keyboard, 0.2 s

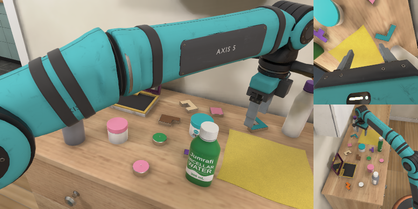R 272 318 470, 1 100 3, 70 -2 72, 75. Camera 404, 3 54 84, 100 -5 0

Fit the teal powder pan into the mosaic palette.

> d19 f7 w28 k1 e12 j1
